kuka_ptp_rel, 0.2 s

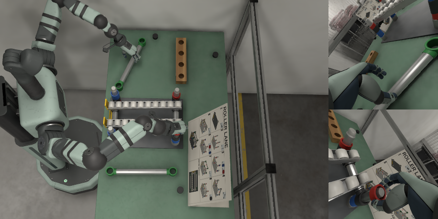R joints 137 36 48 81 52 -15 -48, 613 -266 190, 0 0 -100, 100 10 0, 33, tips 12 16 104, 20 62 106, 5 61 105, -9 36 47. L joints 136 57 43 116 38 -5 -66, 491 218 71, 0 -1 -100, -81 59 0, 48, tips 12 -9 105, 19 -70 105, 5 -70 105, -8 -34 55. Torso joints 655. Base. Camera 417 -718 1656, 10 36 -93, 97 -24 2

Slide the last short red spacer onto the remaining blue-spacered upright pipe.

R: PTP_REL {A1 -1.43, A2 1.14, A3 -0.42, A4 2.05, A5 -1.65, A6 2.35, A7 0.68}
R: GRIP(18.1)
R: SET_thumb({thumb_x 1.4, thumb_y -0.9, thumb_z 0.0})
